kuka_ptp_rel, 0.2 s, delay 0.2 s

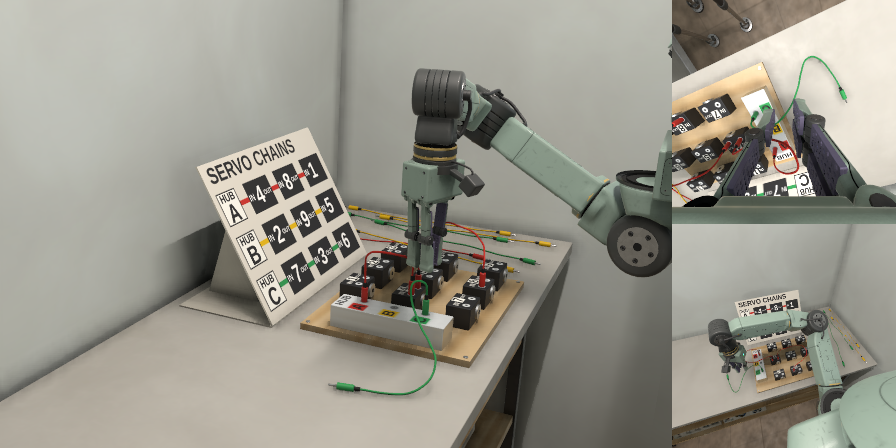R joints 13 117 -70 103 -59 102 -59, 520 311 185, 0 0 -100, 38 92 -1, 22. Torso joints 601. Base. Camera 175 1448 604, 38 -87 -30, -91 -41 3

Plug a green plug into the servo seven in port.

PTP_REL {A1 -0.71, A2 1.42, A3 -1.49, A4 -0.91, A5 0.70, A6 -1.21, A7 7.68}
